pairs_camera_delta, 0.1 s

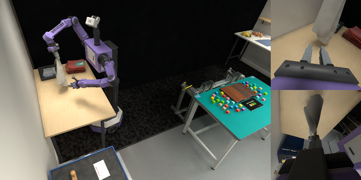R -765 -320 1783, 20 83 53, 41 -56 72, 2. L -671 -53 1869, -82 6 56, 44 -56 70, 28. Base. Camera 2219, 8 -75 -65

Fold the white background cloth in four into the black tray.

R: position x=-7 y=+1 z=-3 rotation rx=+0.4 ry=+6.1 rz=+5.3 grip=-2 | L: position x=-5 y=-2 z=+5 rotation rx=+0.2 ry=-2.5 rz=-0.9
